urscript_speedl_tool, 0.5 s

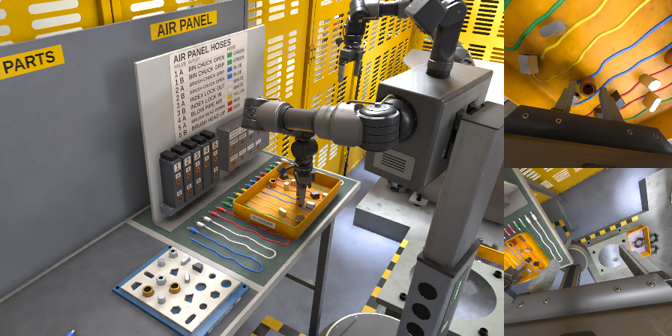R 427 569 1791, 0 100 0, 70 0 71, 110. L 200 898 1341, 1 100 0, -9 0 100, 43. Base. Camera 936, 1 50 87, 100 -2 0

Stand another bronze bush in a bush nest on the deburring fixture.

speedl(in_tool([0.000, 0.000, 0.000, 0.00, 0.00, 0.00]), a=5) # right
rq_move(0) # right
speedl(in_tool([0.000, 0.000, 0.011, -0.01, 0.02, 0.02]), a=5) # left
rq_move(248) # left
set_base([0.000, 0.000, 0.000])
